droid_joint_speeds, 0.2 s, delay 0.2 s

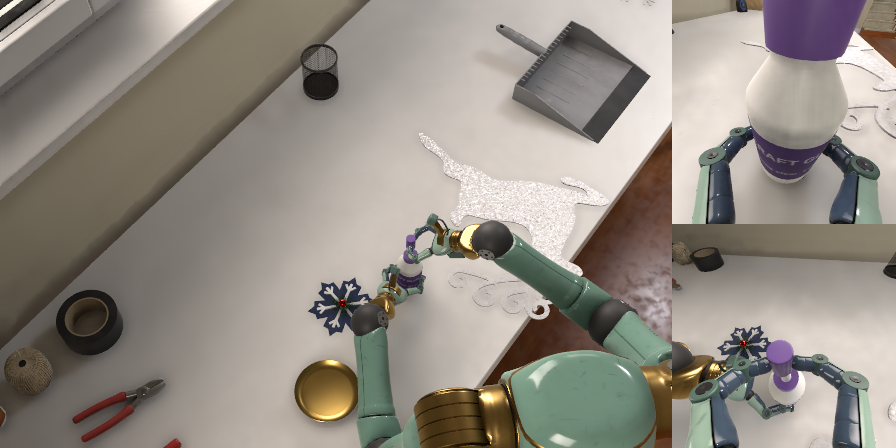R joints 52 3 -50 91 41 -59 88, 468 152 151, 42 73 -54, 87 -50 0, 12, tips 0 -13 85, 0 10 86. L joints 9 18 -1 100 60 -47 44, 470 151 36, 75 -54 -39, -59 -81 0, 40, tips 0 30 96, 0 -22 96. Torso joints 310. Camera -356 345 1516, 54 -4 -84, -12 -99 -3

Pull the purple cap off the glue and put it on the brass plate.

[0.22, 0.02, -0.01, 0.09, 0.10, -0.15, 0.17, 1.00, 0.000, 0.000, 0.000, 0.000, 0.000, 0.000, 0.00, 0.00, 0.00, 0.02, -0.01, -0.01, 0.02, 0.69, 0.000, 0.000, 0.000, 0.000, 0.000, 0.000, -0.004]
